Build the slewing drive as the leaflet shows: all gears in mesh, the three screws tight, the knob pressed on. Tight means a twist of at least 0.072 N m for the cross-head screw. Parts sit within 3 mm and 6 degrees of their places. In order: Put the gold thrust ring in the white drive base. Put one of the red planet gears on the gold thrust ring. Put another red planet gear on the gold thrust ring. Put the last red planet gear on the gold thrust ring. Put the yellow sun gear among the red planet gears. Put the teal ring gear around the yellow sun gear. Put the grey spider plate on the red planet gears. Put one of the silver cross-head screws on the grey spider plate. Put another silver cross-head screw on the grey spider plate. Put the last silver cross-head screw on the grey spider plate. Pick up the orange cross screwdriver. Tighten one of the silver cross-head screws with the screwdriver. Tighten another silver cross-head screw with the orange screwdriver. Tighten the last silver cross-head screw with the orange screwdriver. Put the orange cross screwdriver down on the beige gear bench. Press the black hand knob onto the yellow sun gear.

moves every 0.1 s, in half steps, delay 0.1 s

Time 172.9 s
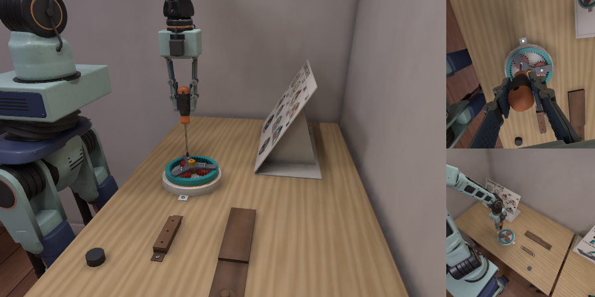C525 R474567458500600500600500499032e421430479

R498500498500392500500
R498500498500392500500
R498500498500392500500
R497498496500392500500
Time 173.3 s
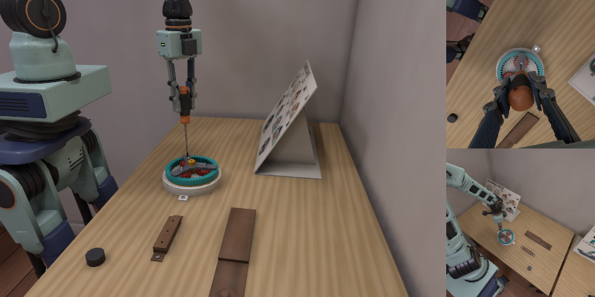C525 R473567457500600500568500573032e421427469

R497500496500392500500
R499500496500390500500e505496481
R501500496500390500500
R501500496500392500500
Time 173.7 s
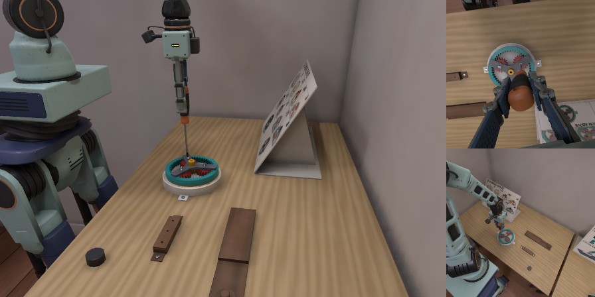C525 R473567456501600500492500600032e421426463

R503500495500392500500
R504500497500390500500
R504500497500392500500
R504500499500390500500
